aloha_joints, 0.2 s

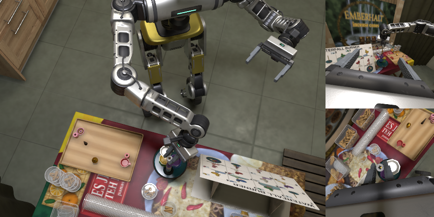R joints 94 16 -101 65 -111 98 119, 587 -195 969, 18 -50 -85, -95 -33 -1, 21. L joints 6 41 21 130 -78 65 -36, 398 200 1128, 52 -84 -13, -85 -51 -13, 110. Torso joints 412. Camera 821 -287 2070, -36 10 -93, 26 97 0
[0.106, 0.719, 0.367, 2.269, -1.359, 1.131, -0.628, 1.00, 1.633, 0.287, -1.758, 1.129, -1.943, 1.707, 2.068, 0.19, 0.412]

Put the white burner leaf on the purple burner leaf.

[0.106, 0.719, 0.367, 2.269, -1.359, 1.131, -0.628, 1.00, 1.616, 0.284, -1.765, 1.126, -1.952, 1.691, 2.077, 0.00, 0.412]
